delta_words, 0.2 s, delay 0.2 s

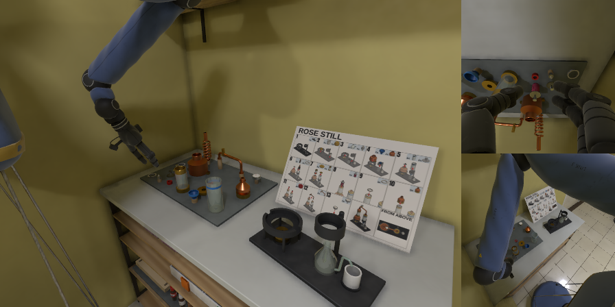R -355 390 911, 31 91 29, -69 0 73, 54, tips 0 -39 176, 15 38 178, -15 38 178. Base. Camera 535, -2 38 92, 100 5 0

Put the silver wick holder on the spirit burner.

R left 15 down 27 away 27 tipaway 0 open 2t500500500i500501500m500501500 B500500500
